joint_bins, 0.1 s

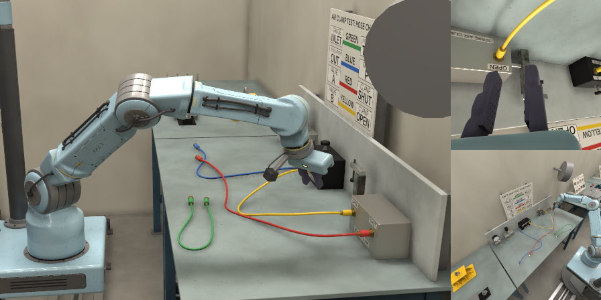R joints 50 45 50 70 -33 71 -68, 671 -199 1010, 35 28 -89, -62 79 0, 27. Torso joints 429. Base. Camera 248 -1568 1519, 15 94 -30, 99 -16 2

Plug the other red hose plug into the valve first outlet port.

128 128 128 128 128 128 128 94 128 128 142 128
